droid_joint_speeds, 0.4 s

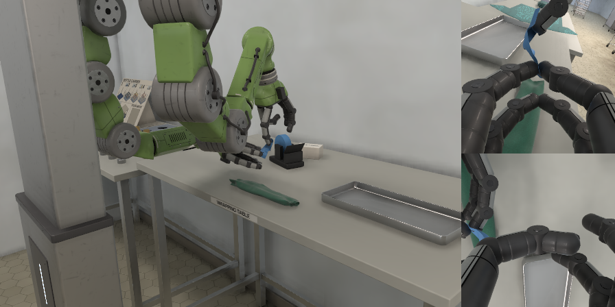R joints -29 0 43 88 104 157 136, 500 -6 1057, 29 0 -96, 96 0 29, 12, tips 18 21 110, 18 49 147, -18 21 146, -18 -61 147. L joints 9 -16 26 78 118 -114 50, 426 4 983, 10 -98 -16, -96 -14 26, 0, tips 19 6 148, 18 -7 148, -18 -5 148, -18 6 147. Torso joints 805. Base. Camera -327 -847 1321, 59 76 -27, 78 -62 -4

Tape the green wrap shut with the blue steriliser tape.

[0.00, 0.00, 0.00, 0.00, 0.00, 0.00, 0.00, 0.91, 0.000, 0.002, 0.004, 0.000, 0.000, 0.000, 0.000, 0.000, 0.000, 0.000, 0.000, 0.000, 0.00, 0.00, 0.00, 0.00, 0.00, 0.00, 0.00, 1.00, 0.000, -0.003, -0.001, 0.000, 0.003, -0.002, 0.000, 0.001, -0.002, 0.000, 0.001, -0.001, 0.000, 0.000, 0.000, 0.000]
